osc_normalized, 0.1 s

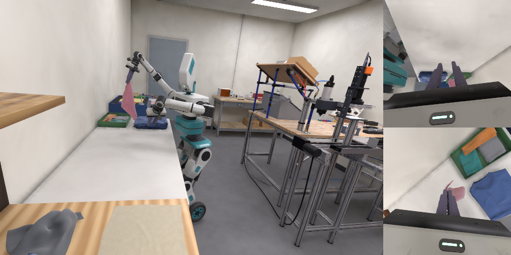R 503 -373 1289, 35 -4 -94, -85 -42 -30, 3. L 467 164 1046, -1 -65 -76, 100 -1 0, 30. Base. Camera 953 1465 1455, -52 -80 -29, -85 52 9

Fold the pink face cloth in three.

[0.000, 0.112, -0.005, 0.036, 0.021, -0.050, 1.00, 0.007, -0.038, -0.011, -0.059, -0.005, -0.001, 0.52, 0.000, 0.000, 0.000]
